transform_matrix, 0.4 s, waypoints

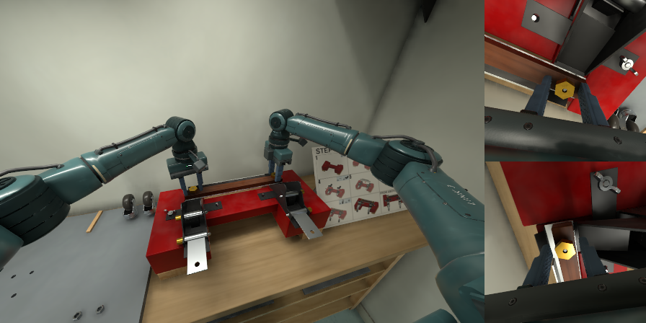R 565 -275 163, 0 0 -100, -100 -6 0, 40. L 561 24 163, 0 0 -100, -21 98 0, 40. Base. Head -15 31. Camera 116 -24 521, 83 -23 -52, -27 -96 0
right matrix: 0.064 -0.998 0.004 0.565 -0.998 -0.064 0.001 -0.275 -0.001 -0.004 -1.000 0.163; gripper: 0.040
left matrix: -0.978 -0.207 0.002 0.561 -0.207 0.978 -0.002 0.024 -0.001 -0.002 -1.000 0.163; gripper: 0.040
base: 0.000 0.000 0.000
head: -0.269 0.541

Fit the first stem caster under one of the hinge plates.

right matrix: 0.069 -0.998 0.005 0.565 -0.998 -0.069 0.002 -0.275 -0.002 -0.005 -1.000 0.179
left matrix: -0.977 -0.211 0.001 0.562 -0.211 0.977 -0.001 0.024 0.000 -0.001 -1.000 0.178
